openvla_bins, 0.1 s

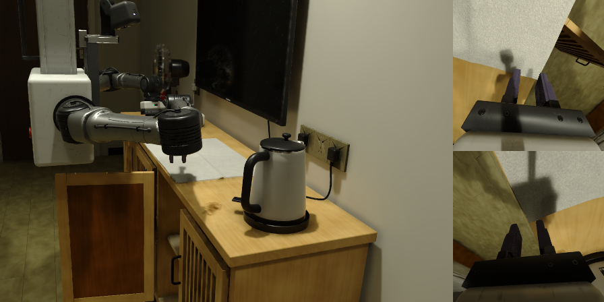R -161 23 1383, -5 96 28, 98 -1 19, 30. L -305 -107 1785, 5 99 9, -84 9 -54, 30. Base. Camera 1285, 5 -96 -28

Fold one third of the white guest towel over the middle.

126 119 139 127 140 132 80 139 122 134 135 115 127 80 128 128 128
